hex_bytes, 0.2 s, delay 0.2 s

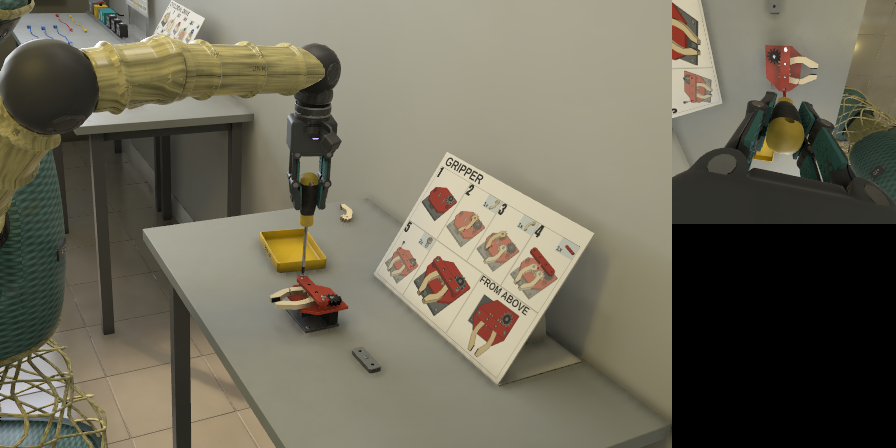R -14 529 1295, 0 100 1, -98 0 -22, 31. Base. Camera 769, 3 41 91, 100 -7 0

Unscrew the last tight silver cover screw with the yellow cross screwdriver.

801804802800804D80FDA800800800
